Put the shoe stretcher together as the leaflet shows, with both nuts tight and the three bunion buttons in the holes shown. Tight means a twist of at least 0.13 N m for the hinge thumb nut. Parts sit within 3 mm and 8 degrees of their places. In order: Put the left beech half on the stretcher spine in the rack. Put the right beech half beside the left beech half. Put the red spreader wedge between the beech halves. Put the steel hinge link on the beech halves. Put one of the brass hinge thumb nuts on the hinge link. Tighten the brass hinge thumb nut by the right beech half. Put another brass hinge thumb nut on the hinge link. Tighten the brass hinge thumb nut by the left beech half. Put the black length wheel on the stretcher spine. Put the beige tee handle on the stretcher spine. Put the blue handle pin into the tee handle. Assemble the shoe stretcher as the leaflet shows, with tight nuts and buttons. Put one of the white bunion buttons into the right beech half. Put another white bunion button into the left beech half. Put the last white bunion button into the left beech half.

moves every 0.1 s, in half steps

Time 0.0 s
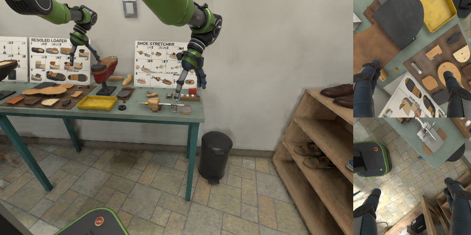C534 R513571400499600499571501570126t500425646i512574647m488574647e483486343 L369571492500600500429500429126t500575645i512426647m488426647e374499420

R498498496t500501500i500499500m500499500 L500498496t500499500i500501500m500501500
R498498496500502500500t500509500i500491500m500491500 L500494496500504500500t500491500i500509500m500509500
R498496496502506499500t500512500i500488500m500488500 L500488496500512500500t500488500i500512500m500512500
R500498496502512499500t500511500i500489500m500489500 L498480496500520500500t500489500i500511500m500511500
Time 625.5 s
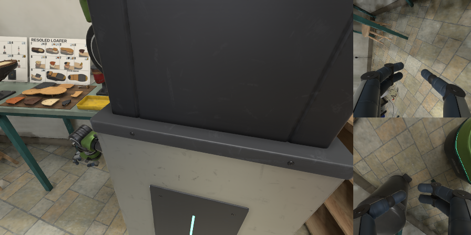C534 R595701435502600501432502426021t500480630i512518631m488519630e576617340 L385672392441579518580559506036t500527645i512475646m488474646e482616346

R500510500
hold
hold
L501500497
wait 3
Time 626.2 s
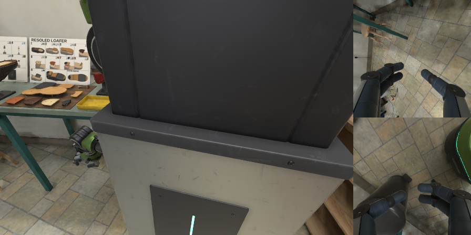C534 R595702435502600501432502426021t500480630i512518631m488519630e576617340 L385672392441579518580559506036t500527645i512475646m488474646e482617346

R500502500e499508498 L500502500e500508500
R500508500 L500508500
R499516498e499520498 L499516498e500520500
R499524498e499526498 L499524498e502526499
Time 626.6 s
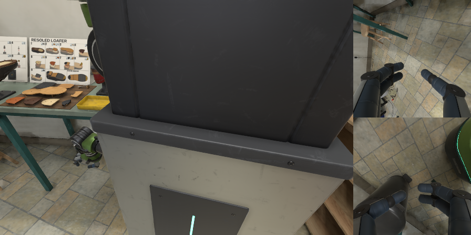C534 R595704435502600501432502426021t500480630i512518631m488519630e576619340 L385674392441579518580559506036t500527645i512475646m488474646e482619346

R501532497e499538498 L499534498e502536499
R502540499e500542500 L500540500e502542499
R502548499e500546500 L502548499e502546499
R500554500e499548503 L502554499e502548499
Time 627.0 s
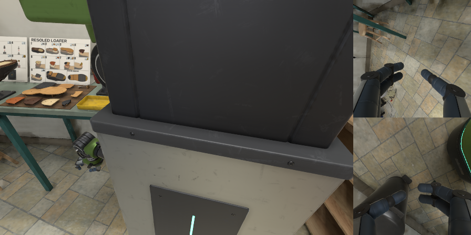C534 R595712435502600501432502426021t500480630i512518631m488519630e576626340 L385682392441579518580559506036t500527645i512475646m488474646e482626346

R500558500e500548504 L501558497e502550499
R499556498e499550503 L499556498e500550500
R499552498e500550500 L499552498e500550500
R500550500e500550500 L500550500e500550500
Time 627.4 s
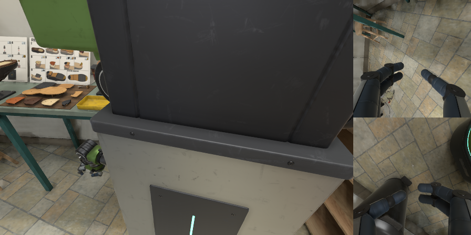C534 R595722435502600501432502426021t500480630i512518631m488519630e576635340 L385692392441579518580559506036t500527645i512475646m488474646e482635346

R500550500e500550500 L500550500e500550500
R500550500e500550500 L500550500e500550500
R500548500e499550498 L499548498e500550500
R500548500e500550500 L499548498e502550499
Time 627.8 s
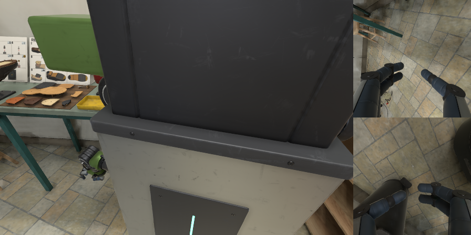C534 R595731435502600501432502426021t500480630i512518631m488519630e576644341 L385702392441579518580559506036t500527645i512475646m488474646e482644346

R499548498e499550498 L501548497e502550499
R499550498e500550500 L502550499e502550499
R501548497e500550500 L500548500e502550499
R502548499e500550500 L500548500e500550500
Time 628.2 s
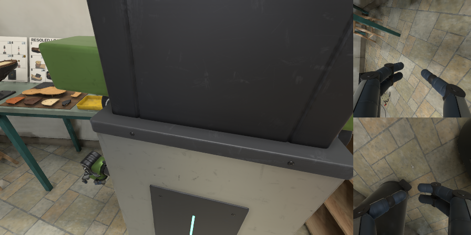C534 R595740435502600501432502426021t500480630i512518631m488519630e576653340 L385711392441579518580559506036t500527645i512475646m488474646e482653346

R500550500e500550500 L499550498e500550500
R500550500e500550500 L499550498e502550499
R500548500e500550500 L499548498e502550499
R500546500e500550500 L500546500e502550499
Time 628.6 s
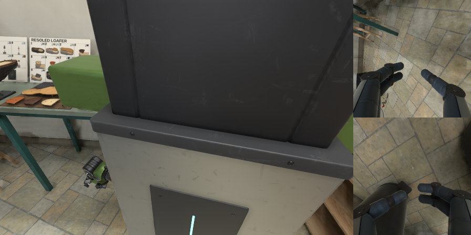C534 R595749435502600501432502426021t500480630i512518631m488519630e576662341 L385720392441579518580559506036t500527645i512475646m488474646e482662346

R500550500e500550500 L500550500e502550499
R500550500e500550500 L500550500e502550499
R500548500e500550500 L500548500e502550499
R500548500e500550500 L500548500e502550499
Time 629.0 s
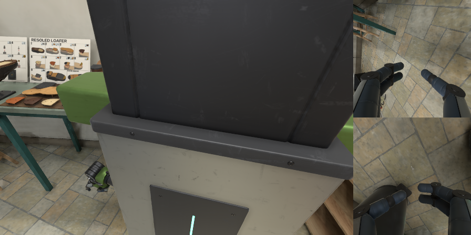C534 R595758435502600501432502426021t500480630i512518631m488519630e576671341 L385728392441579518580559506036t500527645i512475646m488474646e482671346

R499548498e499550498 L502548499e502550499
R499550498e500550500 L501550497e502550499
R500548500e499550498 L499548498e502550499
R502548499e500550500 L499548498e500550500
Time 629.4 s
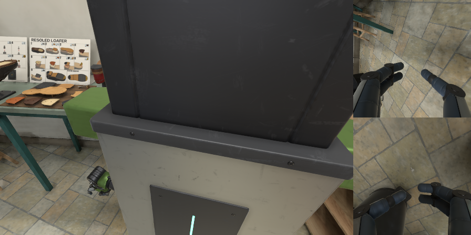C534 R595767435502600501432502426021t500480630i512518631m488519630e576680340 L385737392441579518580559506036t500527645i512475646m488474646e482680346

R502548499e500550500 L500548500e500550500
R500548500e499550498 L500548500e502550499
R500550500e500550500 L500550500e502550499
R500550500e500550500 L500550500e500550500
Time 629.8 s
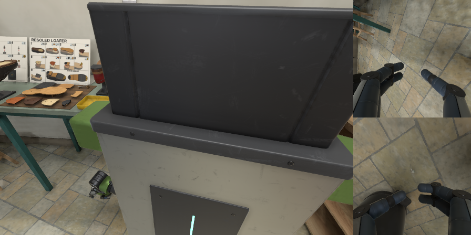C534 R595776435502600501432502426021t500480630i512518631m488519630e576689340 L385746392441579518580559506036t500527645i512475646m488474646e482689346

R500548500e500550500 L500550500e500550500
R500548500e500550500 L500550500e502550499
R500548500e500550500 L500548500e502550499
R499548498e499550498 L500548500e502550499
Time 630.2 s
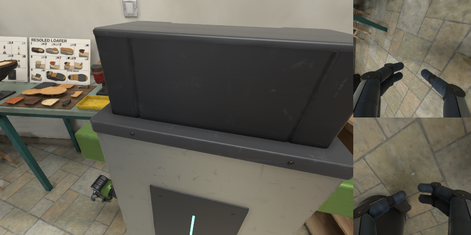C534 R595785435502600501432502426021t500480630i512518631m488519630e576698341 L385756392441579518580559506036t500527645i512475646m488474646e482698346

R499546498e499550498 L499546498e502550499
R500542500e500550496 L499542498e502550499
R500536500e500550496 L500536500e502548499
R500528500e501540497 L502528499e502538499
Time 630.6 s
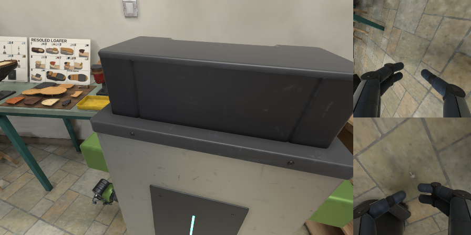C534 R595793435502600501432502426021t500480630i512518631m488519630e576707340 L385763392441579518580559506036t500527645i512475646m488474646e482707346

R500520500 L502520499
R500510500
hold
hold
hold
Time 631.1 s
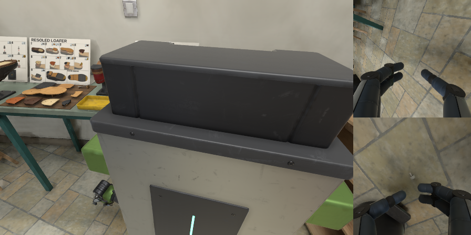C534 R595794435502600501432502426021t500480630i512518631m488519630e576710340 L385765392441579518580559506036t500527645i512475646m488474646e482709346

R500508500500498500500
R498516501500496500500
R497524499500492500500
R497530499500490500500
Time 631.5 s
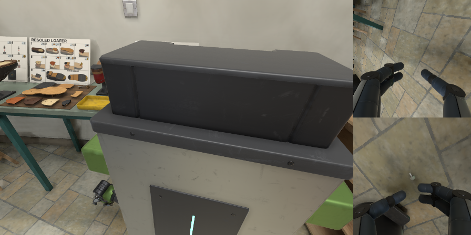C534 R594797435502600501434502425021t500480630i512518631m488519630e576710341 L385765392441579518580559506036t500527645i512475646m488474646e482709346

R497538499500488500500
R498544501503486501500
R499546503503486501500
R501546502501486502500
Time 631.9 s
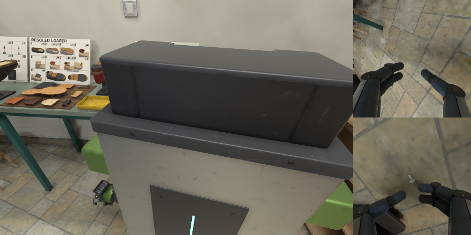C534 R594804435502600502440502420021t500480630i512518631m488519630e577709343 L385765392441579518580559506036t500527645i512475646m488474646e482710346

R501542502
R500538500500496500500
R499528503e502502519
R498522501
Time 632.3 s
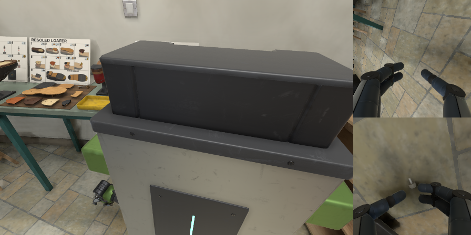C534 R594811435501600502444502417021t500480630i512518631m488519630e577708348 L385765392441579518580559506036t500527645i512475646m488474646e482710346

hold
R500504500
hold
hold
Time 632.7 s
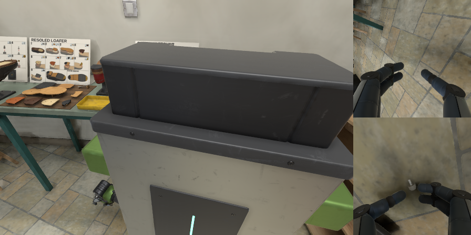C534 R594813435501600502444502417021t500480630i512518631m488519630e577709349 L385765392441579518580559506036t500527645i512475646m488474646e482710346

hold
hold
hold
R501500502
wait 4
R500502500
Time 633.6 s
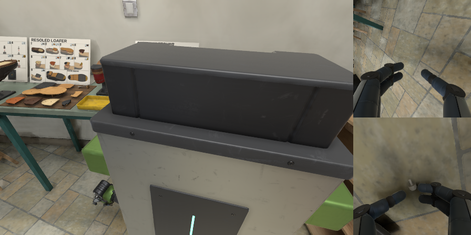C534 R594813436501600502444502417021t500480630i512518631m488519630e577709349 L385765392441579518580559506036t500527645i512475646m488474646e482710346

R500506500
R499508498
R499508498
R499510498
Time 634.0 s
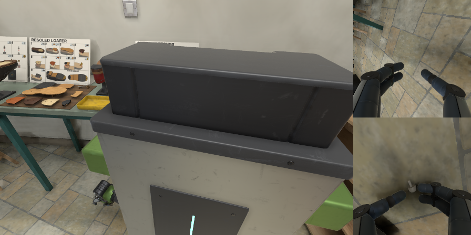C534 R594815435501600502444502417021t500480630i512518631m488519630e577708350 L385765392441579518580559506036t500527645i512475646m488474646e482710346

R500510500
R500510500
R500508500
R498506501
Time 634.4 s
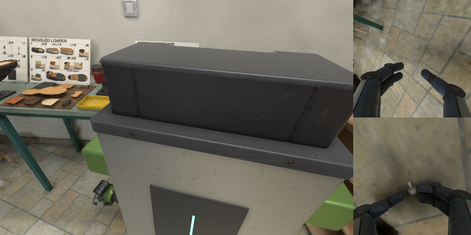C534 R594817436501600502444502417021t500480630i512518631m488519630e578708352 L385765392441579518580559506036t500527645i512475646m488474646e482710346

hold
R500502500
R502502499
R502504499
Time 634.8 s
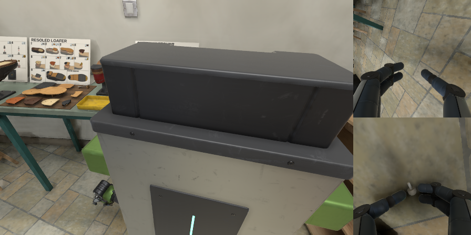C534 R594817436501600502444502417021t500480630i512518631m488519630e578708353 L385765392441579518580559506036t500527645i512475646m488474646e482710346

hold
R500502500
R498502501
hold
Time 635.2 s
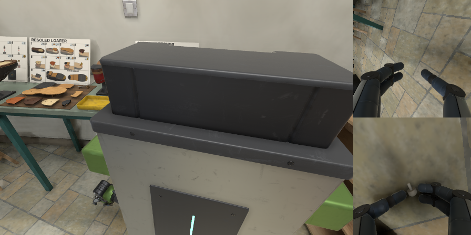C534 R594818436502600502443502418021t500481629i512518631m488519630e578707354 L385765392441579518580559506036t500527645i512475646m488474646e482710346

R500498500
R500498500
hold
Rt500499500
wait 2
Rt500505500i500495500m500495500
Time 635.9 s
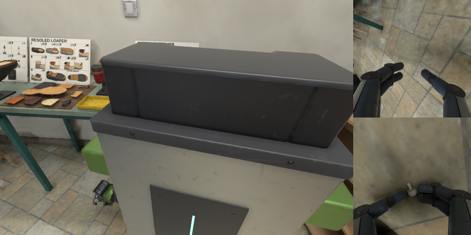C534 R594818436501600502444502417022t500480629i512518631m488519630e578707354 L385765392441579518580559506036t500527645i512475646m488474646e482710346

Rt500505500
Ri500495500
Rt500505500i500495500m500495500
Rt500505500i500495500m500495500
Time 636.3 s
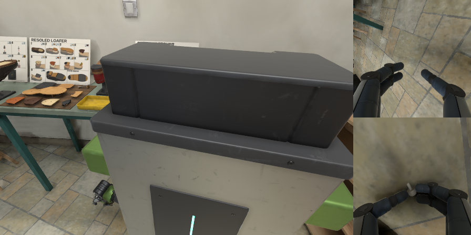C534 R594818436501600502444502417011t500486630i512513631m488513630e578707354 L385765392441579518580559506036t500527645i512475646m488474646e482710346

Rt500499500i500500499
Rt500499500i500500499m500495500
Rm500495500
R498500501m500495500
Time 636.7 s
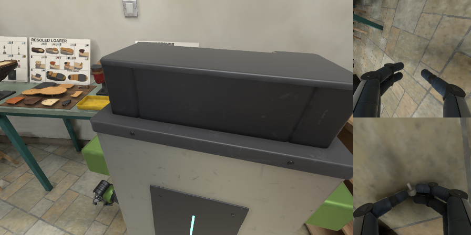C534 R594818436501600502444502417009t500485630i512514631m488507630e578707354 L385765392441579518580559506036t500527645i512475646m488474646e482710346

Rt500501500m500501500
Rt500503498i500497499m500500499
Rt500504498
Rm500499499
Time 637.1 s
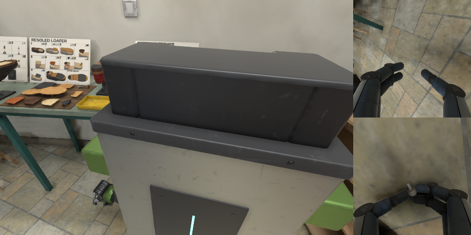C534 R594818436501600502444502418007t500487629i512514631m488507630e578707354 L385765392441579518580559506036t500527645i512475646m488474646e482710346

Ri500497499
Ri500496498
Rm500499500
hold
